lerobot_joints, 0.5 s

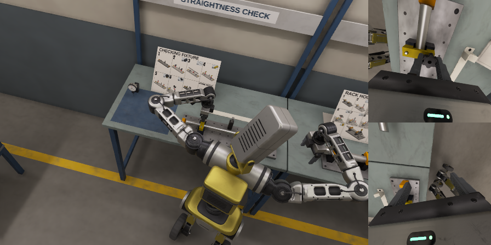R joints 129 64 -108 113 -68 100 -79, 370 -282 200, 0 0 -100, -80 -60 0, 100. L joints 101 76 -91 125 -83 96 -24, 343 304 104, 0 0 -100, 96 29 0, 32. Torso joints 370. Base. Camera -634 -30 1348, 56 26 -79, 52 -85 8
{"right_j1.pos": 129.1, "right_j2.pos": 63.9, "right_j3.pos": -107.8, "right_j4.pos": 112.9, "right_j5.pos": -67.5, "right_j6.pos": 99.9, "right_j7.pos": -78.5, "right_grip.pos": 91, "left_j1.pos": 100.9, "left_j2.pos": 76.1, "left_j3.pos": -91.4, "left_j4.pos": 124.6, "left_j5.pos": -82.7, "left_j6.pos": 96.0, "left_j7.pos": -24.3, "left_grip.pos": 30, "t1.pos": 369.8, "forward.pos": 0.0, "left.pos": 0.0, "turn_left.pos": 0.0}

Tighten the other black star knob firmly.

{"right_j1.pos": 129.0, "right_j2.pos": 64.0, "right_j3.pos": -107.9, "right_j4.pos": 113.0, "right_j5.pos": -67.7, "right_j6.pos": 99.7, "right_j7.pos": -78.5, "right_grip.pos": 91, "left_j1.pos": 99.0, "left_j2.pos": 76.1, "left_j3.pos": -89.5, "left_j4.pos": 124.7, "left_j5.pos": -82.9, "left_j6.pos": 96.4, "left_j7.pos": -80.5, "left_grip.pos": 23, "t1.pos": 371.2, "forward.pos": -0.1, "left.pos": 0.0, "turn_left.pos": 0.0}
